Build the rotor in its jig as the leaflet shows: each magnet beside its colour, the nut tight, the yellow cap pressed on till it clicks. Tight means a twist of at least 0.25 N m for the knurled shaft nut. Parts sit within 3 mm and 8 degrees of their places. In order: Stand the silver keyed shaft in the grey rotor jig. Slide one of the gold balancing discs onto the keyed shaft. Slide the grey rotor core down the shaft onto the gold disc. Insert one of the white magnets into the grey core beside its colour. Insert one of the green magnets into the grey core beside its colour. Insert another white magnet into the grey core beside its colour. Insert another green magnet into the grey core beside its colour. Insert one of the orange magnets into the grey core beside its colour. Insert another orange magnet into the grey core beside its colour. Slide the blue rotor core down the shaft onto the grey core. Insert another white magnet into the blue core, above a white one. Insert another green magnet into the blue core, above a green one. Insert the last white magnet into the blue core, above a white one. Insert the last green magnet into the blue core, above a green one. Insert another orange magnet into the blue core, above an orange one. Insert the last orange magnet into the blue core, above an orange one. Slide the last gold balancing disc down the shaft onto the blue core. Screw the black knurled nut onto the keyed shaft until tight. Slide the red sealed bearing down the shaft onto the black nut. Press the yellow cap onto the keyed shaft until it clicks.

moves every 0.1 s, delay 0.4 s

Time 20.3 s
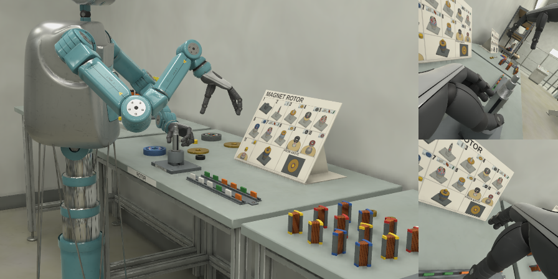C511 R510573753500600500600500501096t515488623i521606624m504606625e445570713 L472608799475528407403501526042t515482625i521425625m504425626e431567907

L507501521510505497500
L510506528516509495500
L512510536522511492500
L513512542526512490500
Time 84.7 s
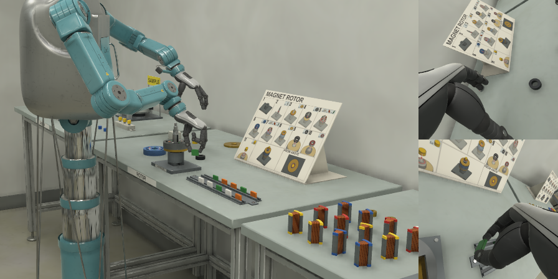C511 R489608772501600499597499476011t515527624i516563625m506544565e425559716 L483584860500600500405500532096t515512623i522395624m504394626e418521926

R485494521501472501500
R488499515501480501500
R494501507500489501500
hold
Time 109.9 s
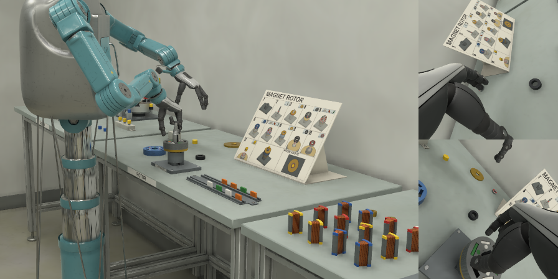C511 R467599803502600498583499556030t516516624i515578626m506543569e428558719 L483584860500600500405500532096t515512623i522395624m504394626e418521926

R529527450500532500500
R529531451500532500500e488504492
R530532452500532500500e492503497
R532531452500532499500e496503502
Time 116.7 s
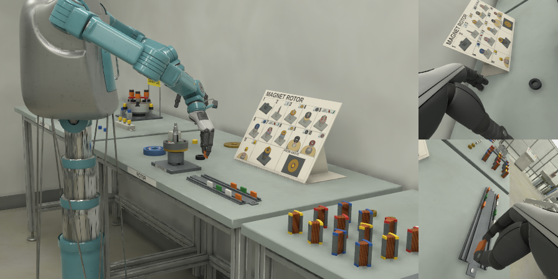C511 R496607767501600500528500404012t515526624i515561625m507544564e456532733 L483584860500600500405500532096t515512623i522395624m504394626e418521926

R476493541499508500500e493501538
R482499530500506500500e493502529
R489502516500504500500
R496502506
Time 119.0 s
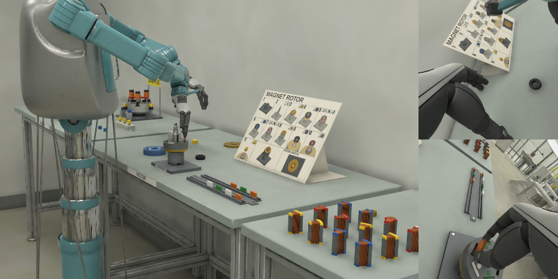C511 R480600797500600500508500400012t515526624i515561625m507544563e453535758 L483584860500600500405500532096t515512623i522395624m504394626e418521926

hold
hold
Rt502513497m500501499
hold
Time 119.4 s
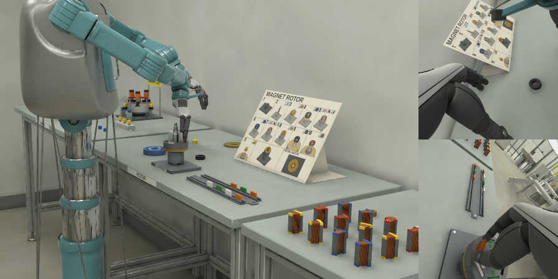C511 R480604797499600500507500400012t515526624i515561625m507544563e451536759 L483584860500600500405500532096t515512623i522395624m504394626e418521926

hold
hold
hold
hold
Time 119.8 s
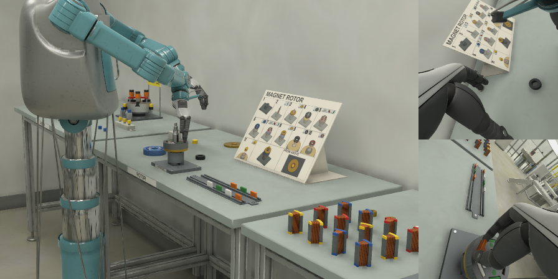C511 R480605797499600500507500400012t516526624i515561625m507545563e451536759 L483584860500600500405500532096t515512623i522395624m504394626e418521926

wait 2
R500501500t501507499i501494499
Rt500501500i500499500
Rt500499500i500501500
Rt500499500i500502500
Rt500498500i500503500
Rt500498500i500503500
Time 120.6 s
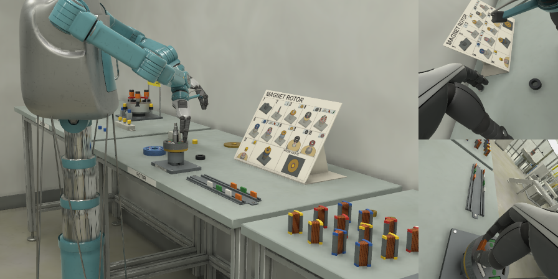C511 R480605797499600500507500400013t516525624i515561625m507545562e451536759 L483584860500600500405500532096t515512623i522395624m504394626e418521926

R500500500t500491500i500513500m500499504
R501498499t500487499i500518499
R505493494500499500500t500490499i500518499m500500506
R510490487500498500500t500498500i500506500m499500506
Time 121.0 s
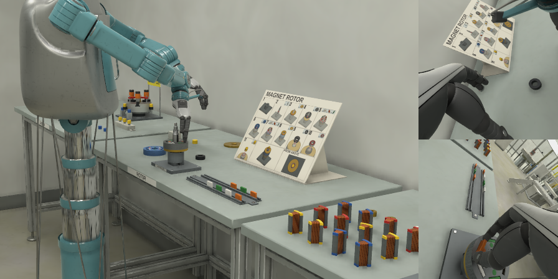C511 R480605797499600500507500400016t516523625i515563625m507545562e451536759 L483584860500600500405500532096t515512623i522395624m504394626e418521926

R520494472500496500500t500503500i500498500m499500506
R530501458500495500500m500499505
R534506450500494500500t500503500i500497500
R534509448500493500500e507492463
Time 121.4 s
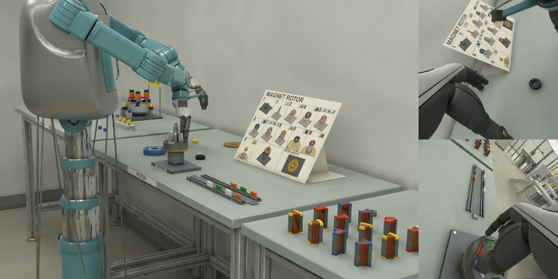C511 R480603796499600500508500400034t516513624i515580625m507544567e452536758 L483584860500600500405500532096t515512623i522395624m504394626e418521926

R532510448500492500500m500500501e505491464
R531511447500492499500e502493465
R530513446500492499500e499496466
R529513445500491499500e497497468
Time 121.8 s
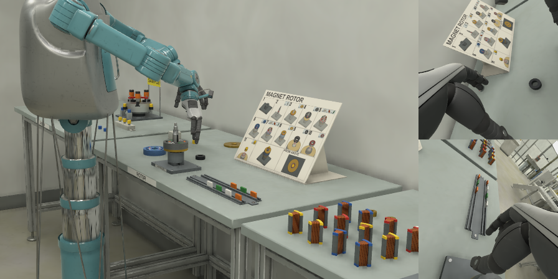C511 R491603780499600500515500401030t516515624i515578625m506544573e455534745 L483584859500600500405500532096t515512623i522395624m504394626e418521926

R527514445500490500500e496497471
R526514445500489500500e495497473
R525515446500489499500e494498477
R523514449500488499500
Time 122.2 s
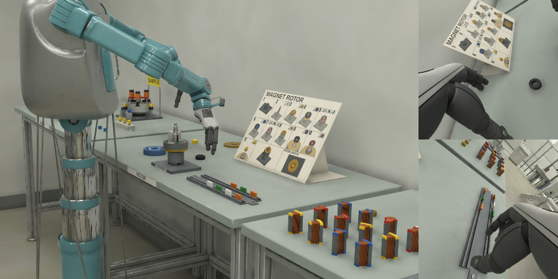C511 R504608758499600500526500403029t516516624i515577625m506544574e456531730 L483585860500600500405500532096t515512623i522395624m504394626e418521926

R517513460500490499500
R511511473500492499500
R506506487
hold
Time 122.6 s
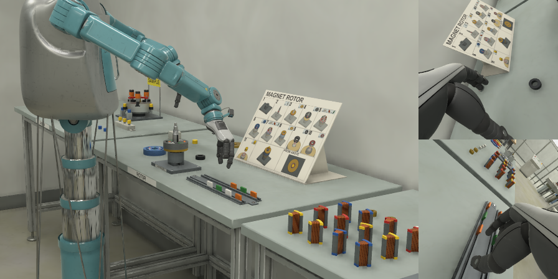C511 R515614734499600500540500409029t516516624i515577625m506544574e454530720 L483584860500600500405500532096t515512623i522395624m504394626e418521926

hold
hold
hold
hold
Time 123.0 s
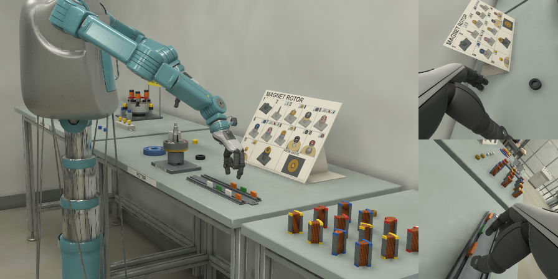C511 R521618722500600500551500414029t516516624i515577625m506544574e452531716 L483584859500600500405500532096t515512623i522395624m504394626e418521926

hold
hold
R500501501
hold
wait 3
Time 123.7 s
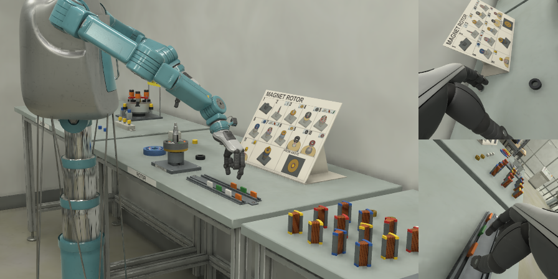C511 R521618722500600500551500414029t516516624i515577625m506544574e452531716 L483584860500600500405500532096t515512623i522395624m504394626e418521926

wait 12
R500508499t500502500i500499500
R501517499t500504500i500496500
R501519499501499501500t500504500
R501514500t500504500i500496500
R500508500500500500500t499504500i499496500
Rt499504500
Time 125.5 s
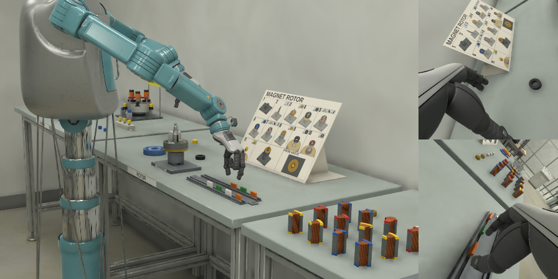C511 R521619722500600500551500414029t516517624i515577625m506544574e452532717 L483584860500600500405500532096t515512623i522395624m504394626e418521926

Rt500504500i500496500
Rt500504500i500496500
Rt500504500i500496500
Rt500504500i500496500
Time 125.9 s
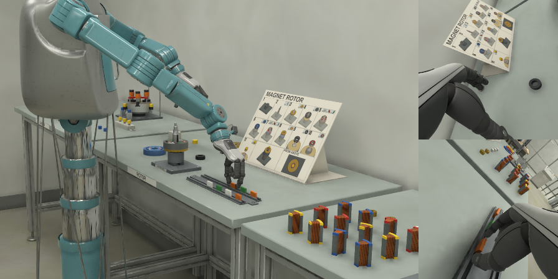C511 R521626722499600500551501414021t515522624i515572625m506544574e452536722 L483584860500600500405500532096t515512623i522395624m504394626e418521926

Rt500504500i500496500
Rt500504500i500496500
Rt500502500i500498500
R500499500t500506498i501494498m500500498
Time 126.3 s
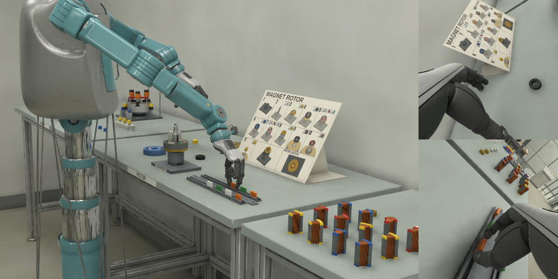C511 R521626722500600500551500414015t515526624i515568625m506544574e452536722 L483584860500600500405500532096t515512623i522395624m504394626e418521926

R499493500t501510497i502490497m500500497
R498487501500498500500t501511497i502489497m500500497
R493483507500491500500t501512497m500500497
R484482514500482500500m500500497e496482464
R476481521500473500500m500500497e492479459
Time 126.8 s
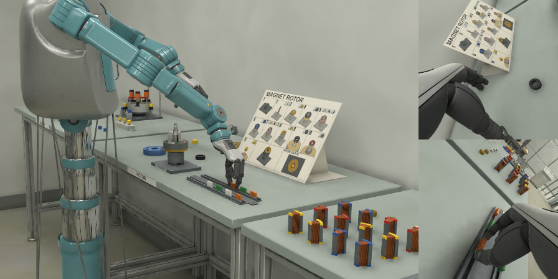C511 R521625722499600500551500414011t515528624i515565625m506544573e452535721 L483584860500600500405500532096t515512623i522395624m504394626e418521926

R470479526500468500500t501511497i501489497m500500497e488479460
R468478528501465501500e487480465
R469477529501464501500m500500497e488480470
R470478529500464501500e489481475
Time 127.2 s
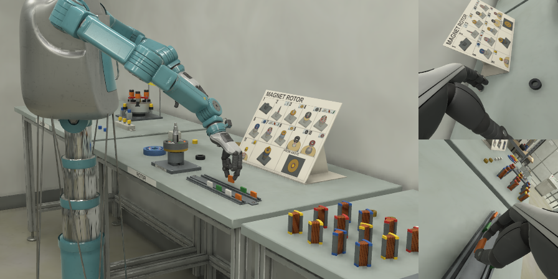C511 R518619725500600500562500421010t515529624i516565625m507544570e451530712 L483584860500600500405500532096t515512623i522395624m504394626e418521926

R470478530500464500500m500500497e490482479
R471477530500464500500e492481482
R471477531501464501500e493482485
R472477531501464501500m500501499e496480489
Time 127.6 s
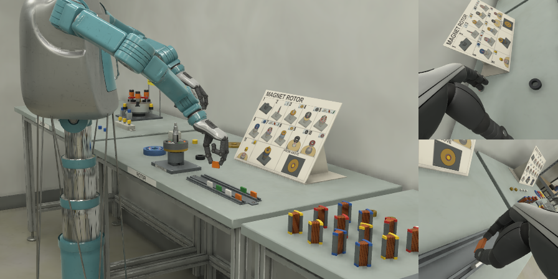C511 R504609738500600500594500466010t515529624i515565625m507544566e445520694 L483584860500600500405500532096t515512623i522395624m504394626e418521926

R473477532500464500500e500479494
R473478532500464500500e504478499
R474479533500464501500
R475480535500464501500
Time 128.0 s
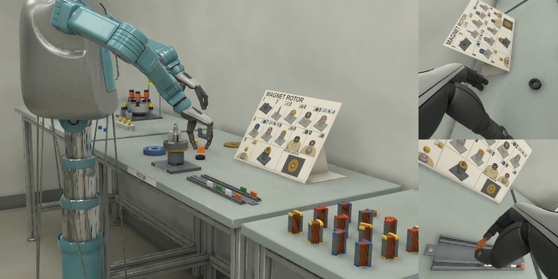C511 R493600749500600500599500510010t515529624i515565625m507544564e442514689 L483585859500600500405500532096t515512623i522395624m504394626e418521926

R475482536500465501500
R476484537500465501500e520476522
R477487538500464501500e522477528
R478494541500464501500e526479539
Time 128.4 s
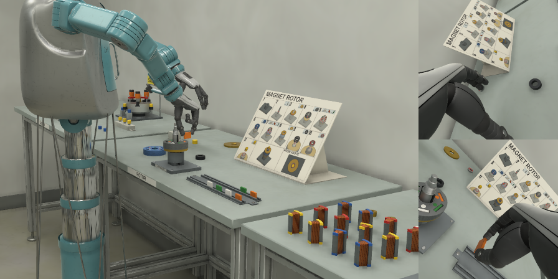C511 R480590764501600500577500563011t515529624i515565625m507545563e445503689 L483584859500600500405500532096t515512623i522395624m504394626e418521926

R481501541501466500500e528480551
R486510533501474500500e523488548
R491517522500483500500e516497540
R493521516500487500500e512503535
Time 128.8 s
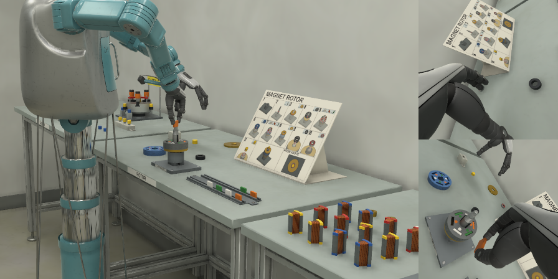C511 R471584778500600499542501591011t515529624i515565625m507545563e451496696 L483585860500600500405500532096t515512623i522395624m504394626e418521926

R494521515500488500500e509507531
R496526512500492500500e505522517
R498528507500496500500e500535500
R500518502501498500500e498525495
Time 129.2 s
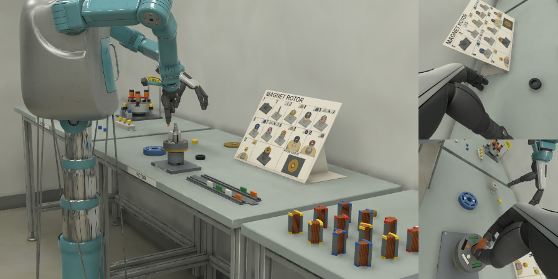C511 R465588791500600500505500600011t515529624i515565625m507545563e461491715 L483585860500600500405500532096t515512623i522395624m504394626e418522926

Re499508498
R500501500
hold
hold
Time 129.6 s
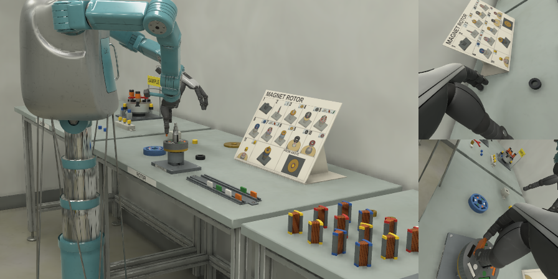C511 R463598797500600499492501600011t515529624i515565625m507545563e463499723 L483585860500600500405500532096t515512623i522395624m504394626e418522926

R500500499
hold
R500500498
hold
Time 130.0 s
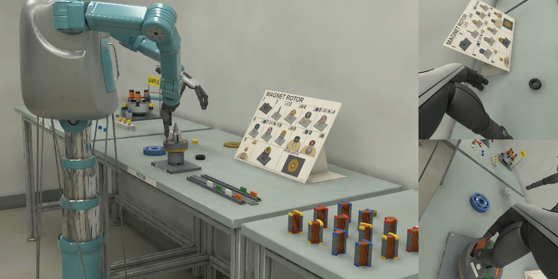C511 R463600797500600500492500600011t515529624i515565625m507545563e463501722 L483584860500600500405500532096t515512623i522395624m504394626e418522926

hold
hold
hold
hold
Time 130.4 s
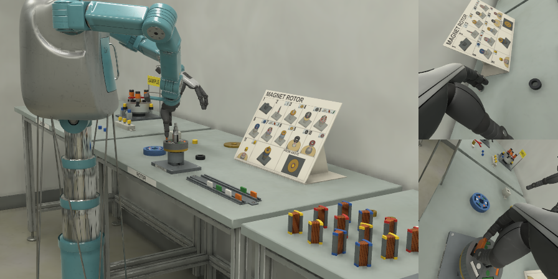C511 R463600796500600500492500600011t515529624i515565625m507545563e463501722 L483584860500600500405500532096t515512623i522395624m504394626e418521926

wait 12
R500503500499499499500e500503501
R500506500499498497500e499507499
R500507500e499507499
R500507499e498509496
R499507500e498511497
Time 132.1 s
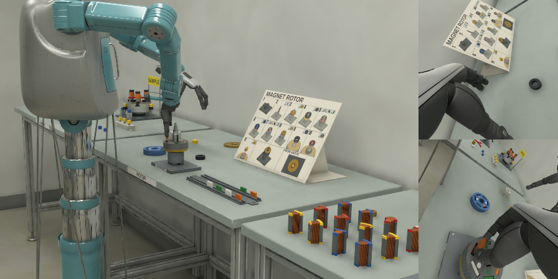C511 R463600796500600500492500600011t515529624i515565625m507545563e463501722 L483584860500600500405500532096t515512623i522395624m504394626e418521926

R500506500e498510497
R500504500e499505499
Re499503499
hold
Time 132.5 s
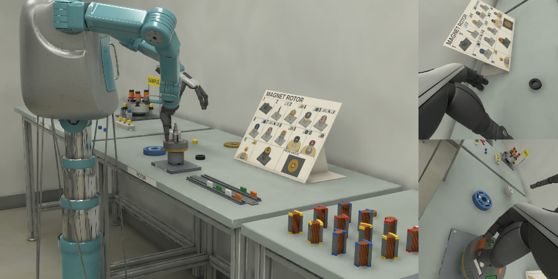C511 R463603796503600499490501600011t515529624i515565625m507545563e462504721 L483584860500600500405500532096t515512623i522395624m504394626e418521926

hold
hold
hold
hold
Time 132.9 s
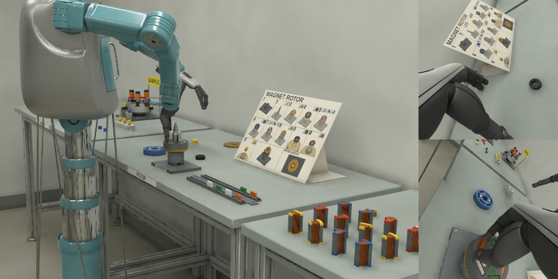C511 R463604796503600499490501599011t515529624i515565625m507545563e462507720 L483584860500600500405500532096t515512623i522395624m504394626e418521926

R500500501
hold
hold
hold
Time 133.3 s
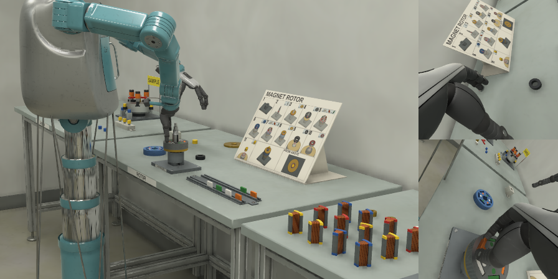C511 R463604796503600499490501599011t515529624i515565625m507545563e462507720 L483584860500600500405500532096t515512623i522395624m504394626e418521926

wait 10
Rt500509498i501491498 L492508499500506500500
Rt500504499i500496499e499505498 L483517497500512500500
R500501501t500499500i500501500 L471529496500519500500
Rt500499500 L462537494500524500500
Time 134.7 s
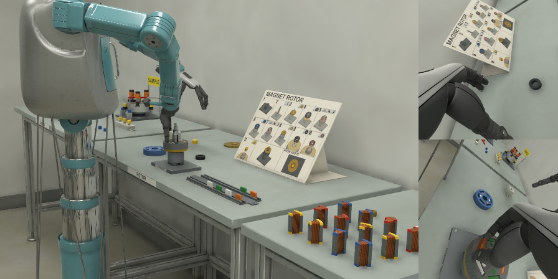C511 R463604796503600499490501599011t515529624i515565625m507545563e462507720 L483584859500600500405500532096t515512623i522395624m504394626e418521926

Rt500499500i500502500e498504496 L456543494500528500500
R500500500t500499500i500503500 L455545493500530500500
R500499500t500496500i500506500m500500501e497505494 L456544493500529501500
R500497499t500490500i500511500m500499505e497504493 L459540493499526501500
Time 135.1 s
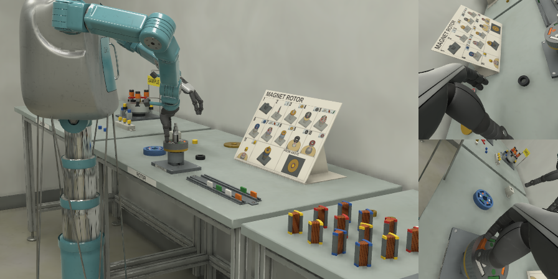C511 R463605796503600500490501599013t515527624i515565625m507545563e461508720 L474593858500600500414500551096t515512623i522395624m504394626e413522928

R498492494500502500500i500508500m500500506e494504485 L468532495499521500500
R494489487500505500500i500505500m500500506 L479522497500514500500
R487493472500511501500m500500506 L489512498500507500500
R481498458500516501500
